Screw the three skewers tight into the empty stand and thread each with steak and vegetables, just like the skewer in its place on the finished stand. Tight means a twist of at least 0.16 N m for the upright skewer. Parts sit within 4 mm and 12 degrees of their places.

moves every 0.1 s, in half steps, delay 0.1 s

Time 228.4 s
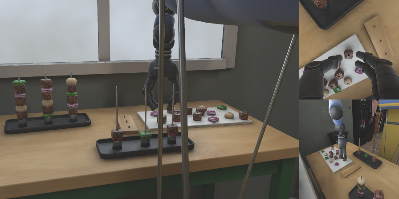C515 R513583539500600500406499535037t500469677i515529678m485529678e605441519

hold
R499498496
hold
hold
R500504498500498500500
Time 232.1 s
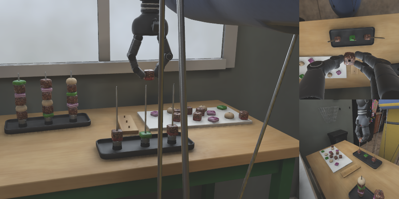C515 R500543498499600501402499478026t500476676i515525678m485524678e596415521

R489498472498490498500
R492498479500494500500
R495498487
R496498491498498500500
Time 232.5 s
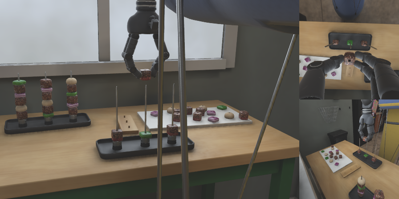C515 R498543493499600501404499471026t500476676i515525678m485524678e593415521

hold
hold
hold
R499498496
R499498496502500500500
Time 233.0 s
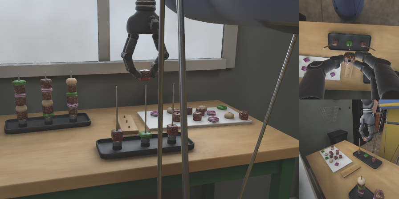C515 R497543492499600500405499470026t500476676i515525678m485524678e593415521

hold
hold
R502498487
R504498479
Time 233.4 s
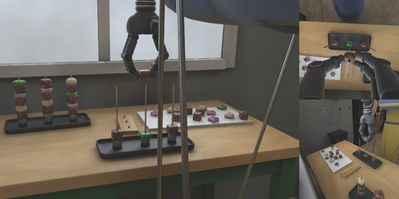C515 R498543492499600500405499470026t500476676i515525678m485524678e593415521

R506500477
R504502477
R503506483
R500508492
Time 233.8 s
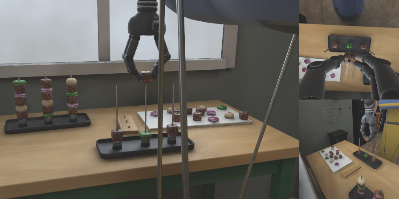C515 R499544488499600500405499470026t500476676i515525678m485524678e592417521

R499510496
R499514496
R499520496
R499530496
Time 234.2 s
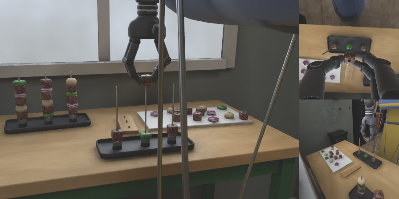C515 R499547487499600500405499470026t500476676i515525678m485524678e592419521

R499548496e498534498
R499564496502500502500e493538497
R499566494511500504500
R499560494520500507500
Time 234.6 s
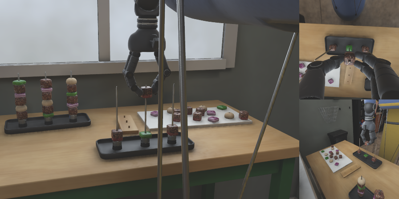C515 R499559487499600502405499470026t500476676i515525678m485524678e590427520

R501550494528500509500
R502544491534500510500
R502540489537500511500
R502542491535500512500t500507498m500492497e468538490
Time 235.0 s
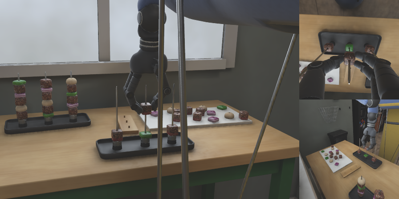C515 R499570487493597522405500470026t500476676i515524677m485524678e584435518

R501548494524500508500
R499554494511500504500t500505499i500496499m500494498
R499544496504500501500t500502500i500499500m500498500
R501526496t500499500i500501500m500501500
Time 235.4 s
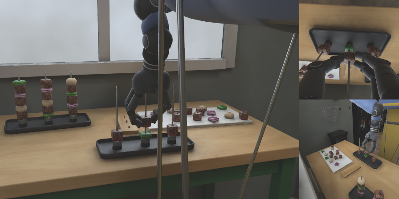C515 R499581487488593535404499470026t500475677i515524677m485524678e580444516

R499510496t500498499i500503500m500503500
R499502496t500497499i500504500m500504500
Rt500496500i500504500m500505500
Rt500495500
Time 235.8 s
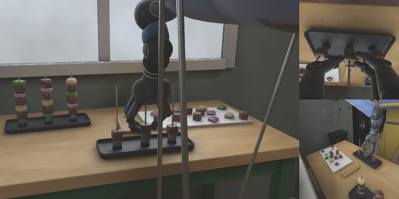C515 R499584487488593536405499470032t500472676i515528677m485527678e580445516

R499494496
R502484489t500498500i500501501
R506470478e496482503
R511452461e489472504
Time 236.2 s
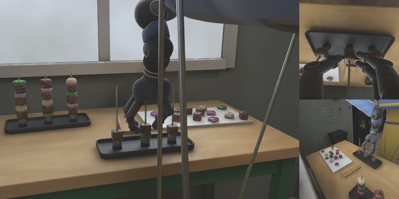C515 R500582485488593536405499470039t500468676i515530678m485530678e580443516

R523440451500498500500e495466505
R558454463498496498500
R593476485495492497500i500501500
R610492500493490495500e631488516
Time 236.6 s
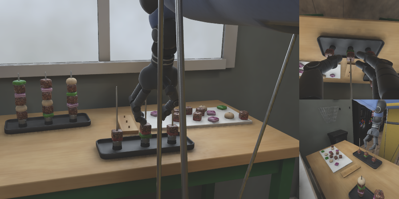C515 R509572477487593534405499468039t500468676i515530678m485531678e588438519

R614500509491488496500e645476512
R606504525491488496500e648462507
R597504539491488496500e656464497
R586502557491486496500e658468485
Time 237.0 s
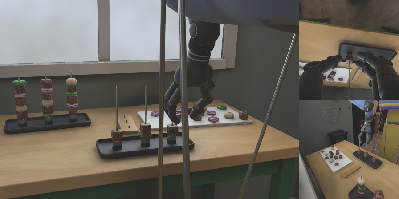C515 R533573482487595528409500459040t500468676i515531678m485531678e618431520

R581502572489486494500t500499501m500501500e652470478
R570502589489486494500e628466476
R557504599489484496500t500499500e618490468
R550502605491484496500e615518462
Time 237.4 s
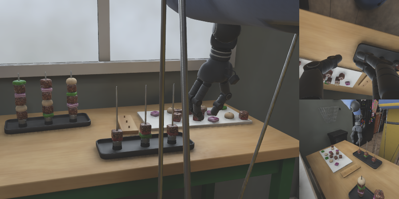C515 R550574498488597519414500449041t500467677i515531678m485531678e646426514

R554500602491486494500e591524465
R554500602493486493500e557504477
R550502603493486493500i500501500e531486490
R549502601493486493500e513486495
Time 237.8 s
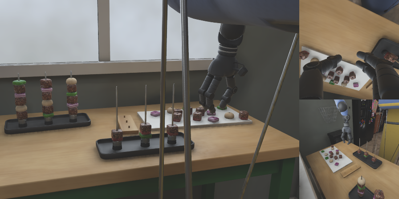C515 R562575521491599511420499440041t500467677i515531678m485531678e659427509

R553502598493486493500e504486499
R555504598493486493500
R555504596494486491500
R546506585495488493500
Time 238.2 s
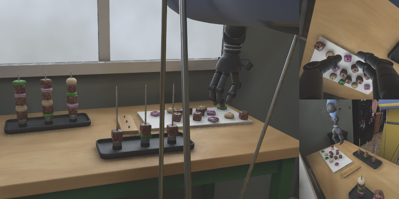C515 R574577543495600503427498431042t500467677i515532678m485531678e659425510

R538512570497490493500
R525520546499494494500e484532503
R508526521500496498500e490540500
R505526503
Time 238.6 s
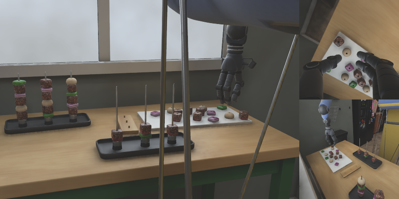C515 R581581557498600499432498427042t500467677i515532678m485531678e656429510

R500516498
R498508498
R498504498
hold
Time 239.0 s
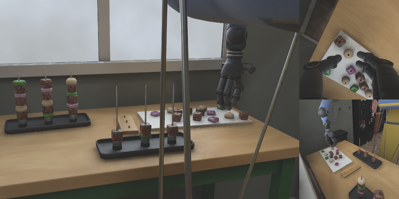C515 R581585558499600499432499426042t500467677i515532678m485531678e655431511

hold
hold
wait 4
R500508498
R500520500
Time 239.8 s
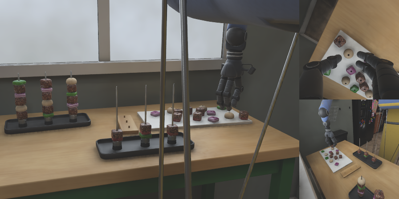C515 R581585558499600500432499426042t500467677i515532678m485531678e654432511

R500530500
R500532498
R499526496
R499516496
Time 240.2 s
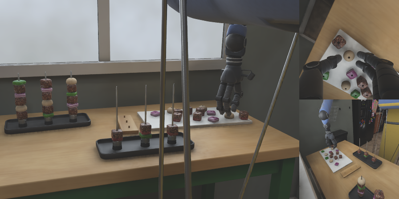C515 R582592558499600499432499426042t500467677i515532678m485531678e652436511

R499508496
R498504498t500504500i500495500m500495500
R500502498t500505500i500494500m500494500
Rt500505500
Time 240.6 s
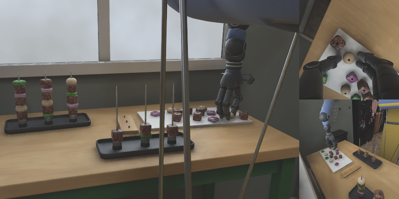C515 R581595558499600499432499426038t500469677i515530678m485530678e652438511

Rt500505500i500494500m500494500
Rt500505500i500494500m500494500
Rt500505500i500494500m500494500
Rt500501499i500498499m500499499
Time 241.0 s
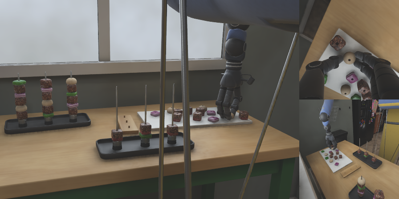C515 R582595558499600500432499426028t500473677i515525679m485523679e652437511

Rt500504498i500497498m500498498
R500498498t500507498i500495498m500496498
R500494498t500509497i500494498m500494498
R500490498t500508498m500495499
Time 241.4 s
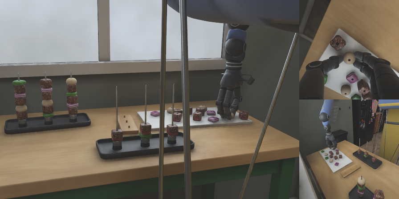C515 R582595558499600500432499426026t500474676i515524678m485522678e652437511

R500484498i500493498
R497474496
R495462495
R483446483500504498500e504474501
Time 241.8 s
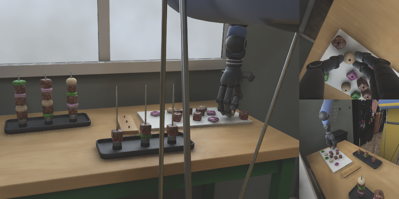C515 R581590558498600500432499426025t500475676i515525678m485521677e654435511

R467432467500508498500e501468504
R448428451500512500500e499470504
R437432436500516500500
R433434433500516498500
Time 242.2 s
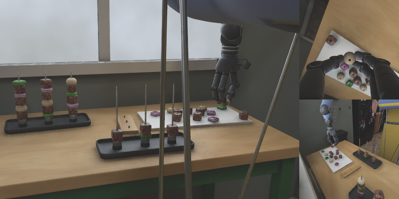C515 R571575548499600501426499433025t500475676i515525678m485520677e655428511

R429436434498516498500
R425436437498518500500e472484511
R425438435498518500500e464480513
R426438430498516498500e458478516
